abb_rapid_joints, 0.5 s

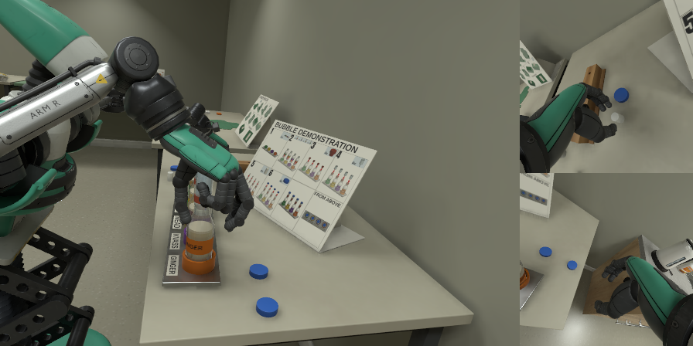R joints 120 96 -68 123 85 -91 37, 442 -399 1019, 0 0 -100, 98 -21 0, 47, tips 15 15 124, 24 78 125, 6 78 125, -10 40 66, -21 39 59. L joints 135 78 -117 113 61 -73 69, 561 385 857, 0 0 -100, -87 -49 0, 32, tips 15 -23 124, 24 -70 125, 7 -70 125, -10 -40 66, -22 -39 59. Torso joints 130. Base. Camera 385 -835 1231, 26 92 -30, 96 -24 12
T_ROB_R: MoveAbsJ [119.9,96.4,-68.1,122.9,85.2,-90.9,36.6], vmax, fine, tool0;
T_ROB_R: g_MoveTo 47.4;
T_ROB_R: Set_thumb [14.8,15.4,124.1];
T_ROB_R: Set_index [24.3,77.8,125.3];
T_ROB_R: Set_middle [6.0,77.9,124.7];
T_ROB_R: Set_ring [-9.7,40.3,66.3];
T_ROB_R: Set_little [-21.0,39.2,59.4];
T_ROB_L: MoveAbsJ [134.7,78.1,-117.5,113.0,60.9,-72.7,69.0], vmax, fine, tool0;
T_ROB_L: g_MoveTo 32.5;
T_ROB_L: Set_thumb [14.9,-22.8,124.4];
T_ROB_L: Set_index [23.8,-70.1,125.1];
T_ROB_L: Set_middle [6.6,-70.5,124.9];
T_ROB_L: Set_ring [-10.0,-40.2,65.8];
T_ROB_L: Set_little [-21.6,-38.8,59.4];
Set_torso [129.5];
Set_base [0.0,0.0,0.0];

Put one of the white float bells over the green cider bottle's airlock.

T_ROB_R: g_MoveTo 47.8;
T_ROB_R: Set_thumb [15.0,14.7,124.1];
T_ROB_R: Set_index [24.2,78.6,125.3];
T_ROB_R: Set_middle [5.9,78.6,124.7];
T_ROB_R: Set_ring [-9.8,39.8,65.9];
T_ROB_R: Set_little [-21.2,39.3,58.8];
T_ROB_L: MoveAbsJ [131.9,77.1,-118.2,112.5,58.7,-70.2,71.3], vmax, fine, tool0;
T_ROB_L: g_MoveTo 19.9;
T_ROB_L: Set_thumb [15.0,-30.4,124.4];
T_ROB_L: Set_index [23.8,-64.1,125.1];
T_ROB_L: Set_middle [6.6,-64.5,124.9];
T_ROB_L: Set_ring [-10.0,-40.3,65.5];
T_ROB_L: Set_little [-21.4,-38.8,59.4];
